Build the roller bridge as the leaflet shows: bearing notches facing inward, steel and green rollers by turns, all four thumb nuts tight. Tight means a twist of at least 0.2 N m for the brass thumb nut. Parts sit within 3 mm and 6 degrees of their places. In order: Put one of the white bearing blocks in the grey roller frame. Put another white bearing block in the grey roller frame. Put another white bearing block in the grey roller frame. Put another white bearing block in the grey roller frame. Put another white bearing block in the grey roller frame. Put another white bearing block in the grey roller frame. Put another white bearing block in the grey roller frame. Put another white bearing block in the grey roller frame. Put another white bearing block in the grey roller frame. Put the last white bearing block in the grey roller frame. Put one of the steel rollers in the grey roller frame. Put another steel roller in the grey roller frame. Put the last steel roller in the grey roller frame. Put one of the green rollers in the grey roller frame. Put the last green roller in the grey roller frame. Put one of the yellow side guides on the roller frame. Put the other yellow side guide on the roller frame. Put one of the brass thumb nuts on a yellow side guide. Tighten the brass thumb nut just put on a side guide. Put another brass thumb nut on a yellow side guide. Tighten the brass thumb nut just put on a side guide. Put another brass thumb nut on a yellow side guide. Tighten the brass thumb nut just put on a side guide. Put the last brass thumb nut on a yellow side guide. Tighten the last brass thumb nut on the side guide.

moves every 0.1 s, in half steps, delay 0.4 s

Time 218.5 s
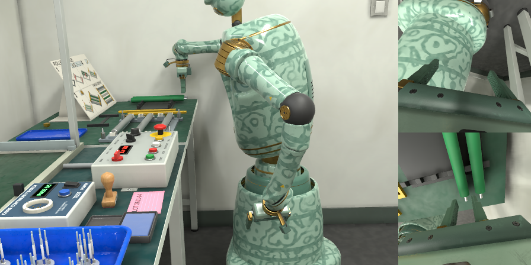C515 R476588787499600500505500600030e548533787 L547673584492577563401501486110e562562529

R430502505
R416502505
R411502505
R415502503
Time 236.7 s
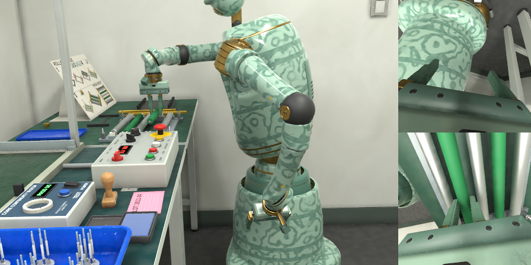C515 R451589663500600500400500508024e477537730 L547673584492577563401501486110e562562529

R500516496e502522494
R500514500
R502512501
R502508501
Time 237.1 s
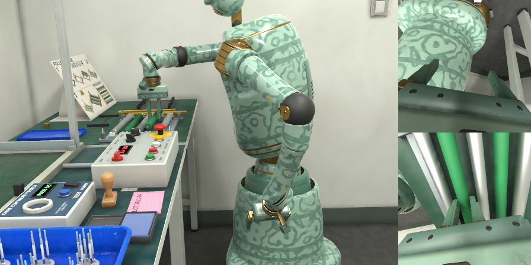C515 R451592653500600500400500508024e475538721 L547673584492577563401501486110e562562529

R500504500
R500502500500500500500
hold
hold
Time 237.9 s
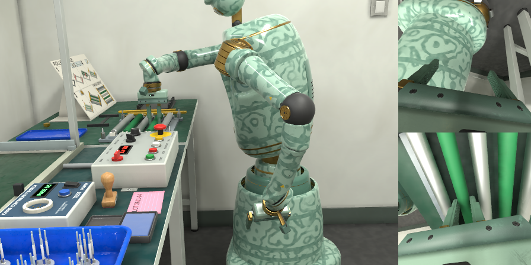C515 R451596652500600500400500507024e475543720 L547673584492577563401501486110e562562529

hold
R500490500
R500474500
R502458508500504500503
R499444523500512500500
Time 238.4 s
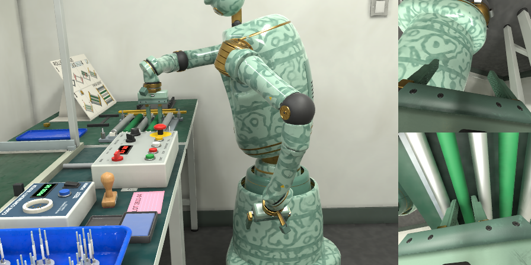C515 R451597653500600500400500507030e475543720 L547673584492577563401501486110e562562529

R498450551500524500500
R499472580500538500500
R498490603501550498500
R496498617499556497500
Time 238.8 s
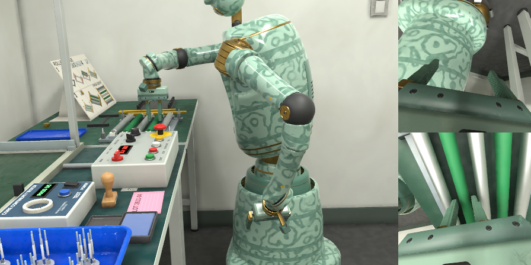C515 R451592653500600500400500509033e475539721 L547673584492577563401501486110e562562529

R498500622500560500500e546492599
R497500624500560500500e551494590
R497500624501560498500e557492584
R498500622501560498500
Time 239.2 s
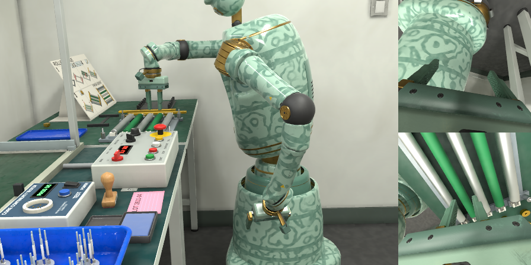C515 R450585670499600500406500535033e478531736 L547673584492577563401501486110e562562529

R498502622501560498500
R496500621501560498500
R496500621501558498500
R495498618500558500500
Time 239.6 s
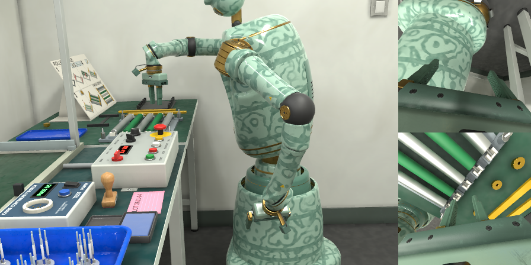C515 R450585696499600499431500573033e490529756 L547673584492577563401501486110e562562529

R497500605502552501500
R500506581503540499500
R500516552501526498500
R500530526500512500500
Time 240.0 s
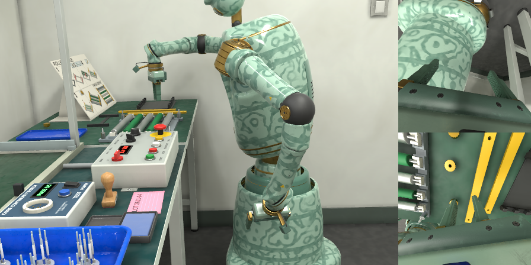C515 R449585723500600499470501596033e503528770 L547673584492577563401501486110e562562529

R501530510502504501500
hold
hold
hold
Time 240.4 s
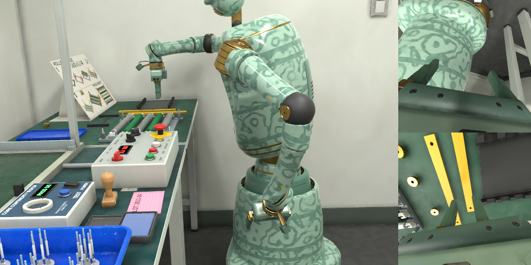C515 R448586741500600499502501600033e511529776 L547673584492577563401501486110e562562529

R504514500
R507530500
R508532498500502500500
R506526499
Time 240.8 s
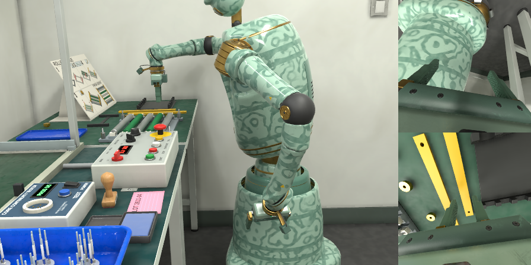C515 R448590743500600500504500600033e512530776 L547673584492577563401501486110e562562529

R503524499
R501526498
R501520498
R500510500
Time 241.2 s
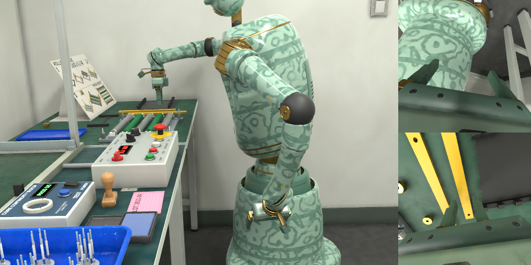C515 R450595743500600500504500600033e512533776 L547673584492577563401501486110e562562529

R500504500
hold
hold
R500498500500500500481
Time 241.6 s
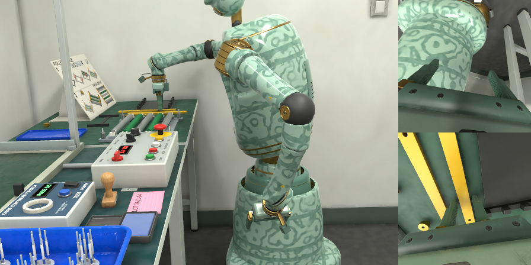C515 R450601742500600500505500600033e512535776 L547673584492577563401501486110e562562529

hold
hold
R502500501
hold
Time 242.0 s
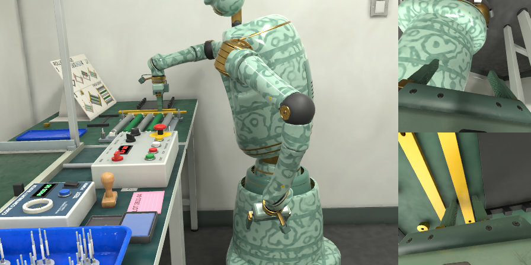C515 R450601742500600500505500600033e512536776 L547673584492577563401501486110e562562529

hold
hold
R500490500
R500476500
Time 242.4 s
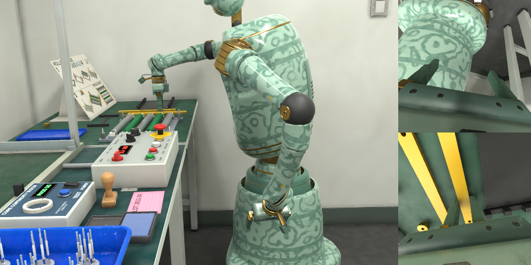C515 R450601742500600500505500600023e512536776 L547673584492577563401501486110e562562529

R501454498
R501438498
R501434498
R500438496
